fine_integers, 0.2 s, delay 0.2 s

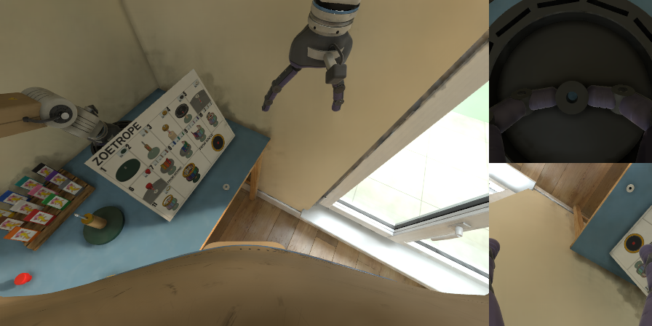R 392 -118 1104, 0 0 -100, 0 100 0, 126, tips 0 -74 146, 0 74 147. L 524 472 811, 42 21 -88, 45 -89 0, 20, tips 0 20 129, 0 -17 130. Base. Camera 87 3 1389, 50 0 -86, 0 -100 0
39162,-11766,110364,0,-31388,52,12610,0,-7440,14611,0,7365,14673,52396,47151,81068,-28652,-6837,-7212,1955,0,1961,12935,0,-1654,13027,0,0,0

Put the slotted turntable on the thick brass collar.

39202,-11821,110333,-2,-31398,52,12610,0,-7436,14613,0,7360,14675,47027,47899,84123,-23364,-15710,-5789,455,0,805,12323,0,204,11960,14,-3,-3
